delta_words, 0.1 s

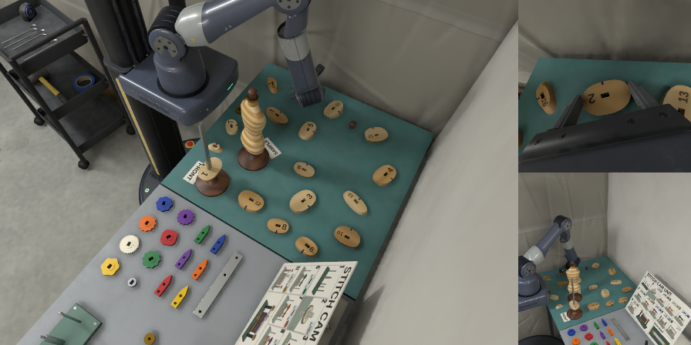R 178 968 936, 10 71 70, 99 1 -15, 85. Base. Camera 986, 1 85 53, 100 -1 0

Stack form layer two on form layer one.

R left 1 up 19 near 2 tipaway 0 close 6 B500500500
